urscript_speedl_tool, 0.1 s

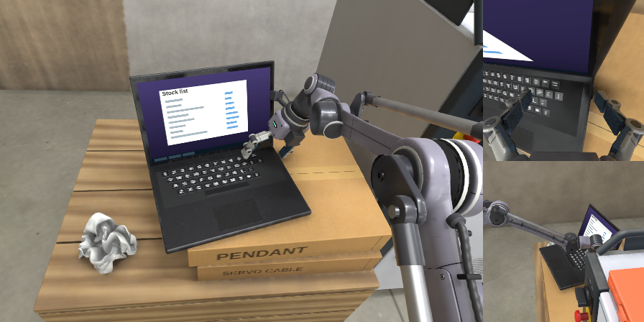R 106 566 561, -35 93 7, 88 30 38, 106. Camera 1368, 6 72 69, 100 -9 0

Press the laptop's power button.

speedl(in_tool([-0.003, -0.014, 0.007, 0.00, 0.00, 0.00]), a=5)
rq_move(0)
